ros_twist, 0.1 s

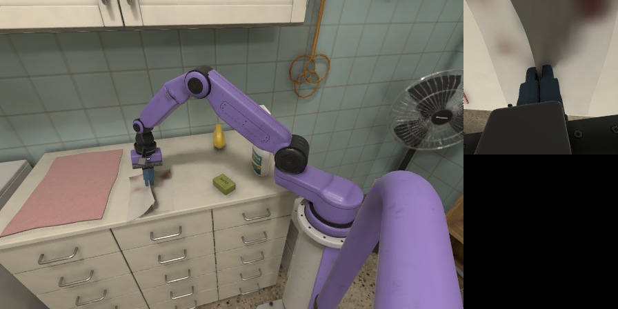R 593 94 906, 2 14 -99, -60 -79 -13, 6. Camera 25 464 1444, 42 -71 -57, -86 -51 0

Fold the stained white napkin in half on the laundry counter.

twist: {linear: {x: 0.011, y: 0.014, z: 0.104}, angular: {x: -0.39, y: -0.12, z: 0.47}}
gripper: {position: 0.007}
